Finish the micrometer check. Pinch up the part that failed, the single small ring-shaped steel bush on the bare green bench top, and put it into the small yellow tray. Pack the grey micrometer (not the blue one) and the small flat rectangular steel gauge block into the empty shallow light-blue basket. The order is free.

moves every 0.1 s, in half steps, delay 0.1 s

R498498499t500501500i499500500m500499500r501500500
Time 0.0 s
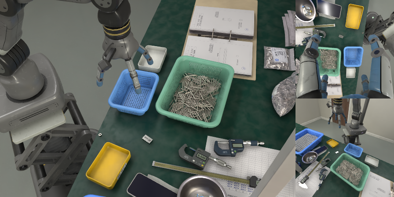C551 R476624374499600500453500588126t500427623i572500623m500572623r428500623e413577397

R498506499t500512500i488500500m500488500r512500500
R500516500500498500500
R502522501500496500500t500510499i490500499m500490499r510500499
R502524501500496500500t500507499i490500499m500490499r510500499
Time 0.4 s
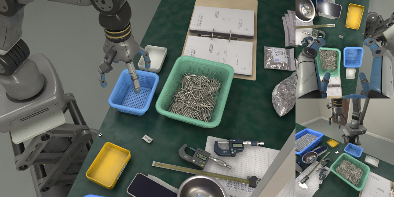C551 R476628374499600500451499587105t500440623i559500623m500559623r441500623e413577397

R500530500500494500500t500506500i489500500m500489500r511500500
R500538500500494500500t500505500i488500500m500488500r512500500
R504546502501494498500t500506500i488500500m500488500r512500500
R504552502501492498500t500507500i488500500m500488500r512500500
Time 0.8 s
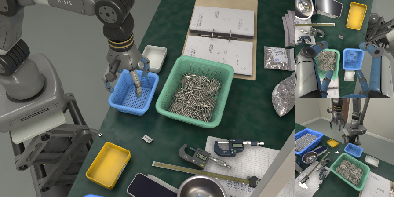C551 R477636374499600500448499585087t500447623i547500623m500547623r453500623e413577397

R504558502500490500500t500508500i488500500m500488500r512500500
R504562502500490500500t500508500i488500500m500488500r512500500
R504562502500490500500t500509500i489500500m500489500r511500500
R504560502498490499500t500512500i495500500m500495500r505500500
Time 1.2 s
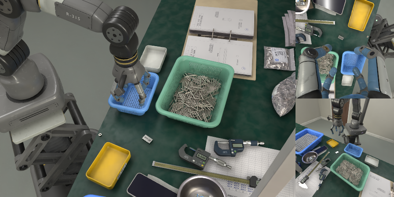C551 R478652375499600500441499581060t500459623i532500623m500532623r468500623e415579397

R504562502499492497500t500512500i495500500m500495500r505500500
R504562502501492498500t500506500i498500500m500498500r502500500
R504560502500490500500t500508498i483500495m500483495r517500495
R505560503500490500500t500504500i499500500m500499500r501500500
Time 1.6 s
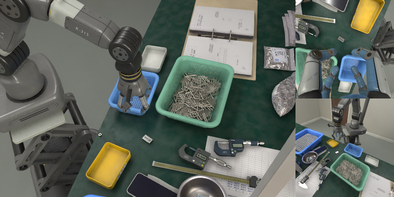C551 R479666375499600500435500576040t500470622i523500622m500523622r477500622e419582396

R505562503500490500500t500510498i488500496m500488496r512500496
R504562502501490498500t500501501i507500502m500507502r493500502
R504560502499490497500
R504560502498492499500
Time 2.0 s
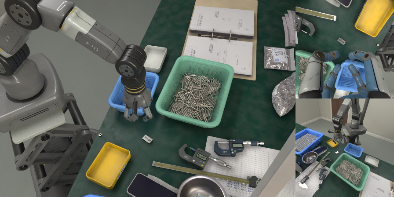C551 R481680376500600500430500571041t500473623i527500623m500527623r473500623e424587394

R504560502500492500500
R504558500501492498500t500499500
R503552499501492498500
R502544501500492500500
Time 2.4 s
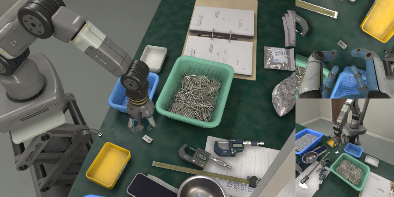C551 R481691376500600500426500567044t500472623i529500623m500529623r471500623e430593393

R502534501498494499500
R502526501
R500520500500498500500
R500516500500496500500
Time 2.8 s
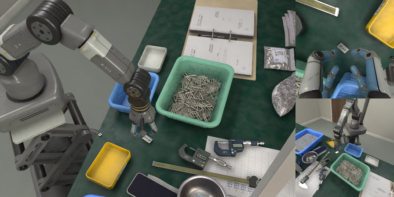C551 R482699376500600500424500565044t500471623i529500623m500529623r471500623e432597392

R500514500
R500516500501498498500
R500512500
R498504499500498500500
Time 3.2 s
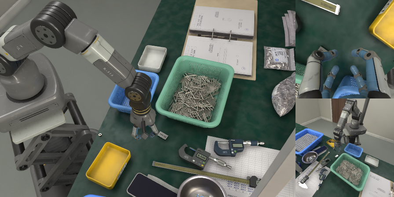C551 R482702376500600500423500564044t500471623i529500623m500529623r471500623e434599392

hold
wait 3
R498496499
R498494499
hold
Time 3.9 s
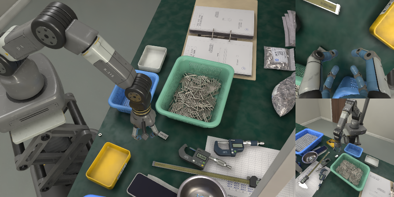C551 R482702376500600500422500563044t500471623i529500623m500529623r471500623e434599392

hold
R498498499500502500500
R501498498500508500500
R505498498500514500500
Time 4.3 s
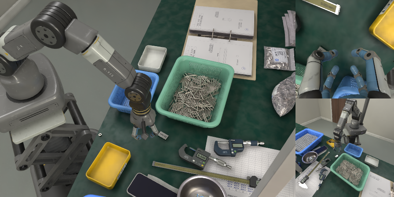C551 R482701376500600500423500564044t500471623i529500623m500529623r471500623e434599392

R512498497500522500500
R516498494500526500500
R519498493501530498500
R519498493501534498500
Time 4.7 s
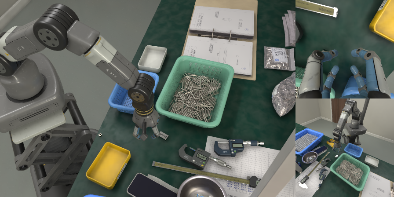C551 R485701375500600500435500576044t500471623i529500623m500529623r471500623e435601391

R520498494500536500500
R520498494500536500500
R520498494500534500500
R521498492500534500500
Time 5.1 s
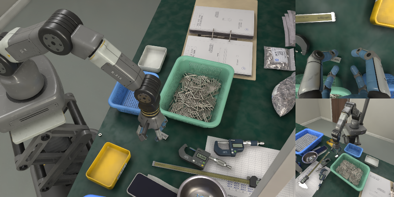C551 R490701374500600500458500591044t500471623i529500623m500529623r471500623e437605391

R520504494500532500500
R520510496501530498500
R520522500501520498500
R518534504500510500500
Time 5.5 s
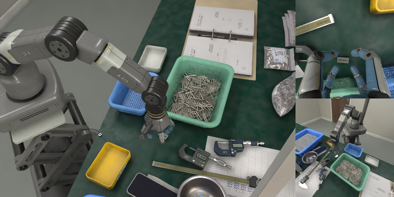C551 R495703373500600500480500598044t500471623i529500623m500529623r471500623e440612390

R513534506
R505526504
R500518500
R498516499
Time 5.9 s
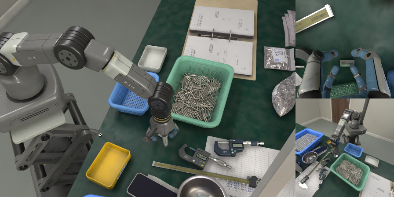C551 R498710374500600500483500598043t500471623i529500623m500528622r471500623e442617390

R499516497
R499516497
Rm500502503
hold
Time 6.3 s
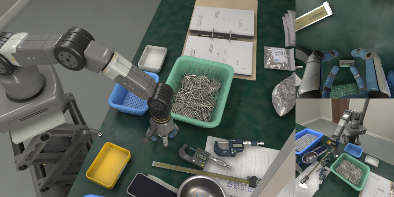C551 R498710375500600502483498598043t500471623i529500623m500527621r471500623e442618390

R499512497t500494500i506500500m500510504r494500500
R499500497t500489500i511500500m500517504r489500500
R499486497m500519504
R495468497m500520503
R489456495498502499500m500506500
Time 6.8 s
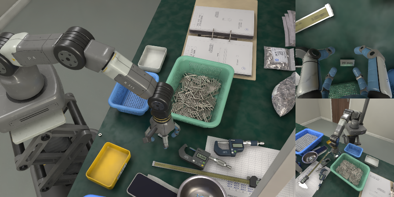C551 R497706374500600501483499599072t500461623i539500623m500546625r461500623e441615390

R480460491m500497499
R476474486m500494498
R483486490m500495499
hold
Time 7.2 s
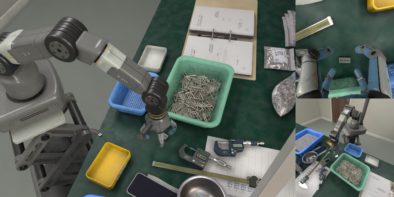C551 R494701372500600500484500599067t500460623i540500623m500541623r460500623e438608390

hold
hold
R499522502
R499542502
R500540500
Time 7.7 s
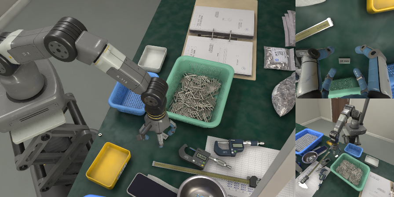C551 R494705372500600500484500599066t500460623i540500623m500540623r460500623e439611390

R500530500
R498522499
R498516499
R498508499
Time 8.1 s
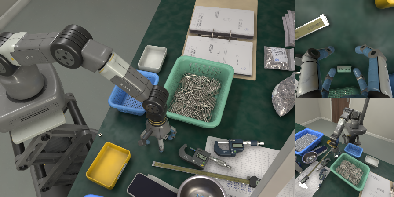C551 R494712372500600500484500599066t500460623i540500623m500540623r460500623e441615389

hold
hold
R498500499t500510500i489500500m500489500r510500500
R498498499t500504499i495500499m500494499r506500499
Rt500506499i490500498m500490498r510500498
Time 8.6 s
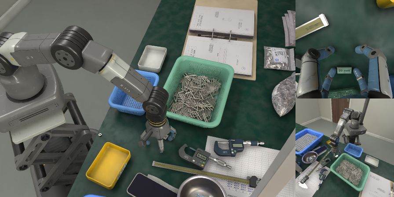C551 R494712372500600500484499599057t500465623i536500623m500536623r464500623e441615389

Rt500506499i491500498m500491498r510500498
R498496499t500506499i492500499
hold
hold
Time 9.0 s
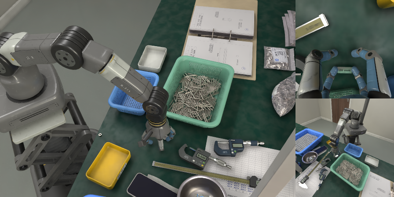C551 R494712372500600500484500599047t500471622i527500621m500532622r469500623e441615389

hold
hold
R498496499
R497486501
R497474501
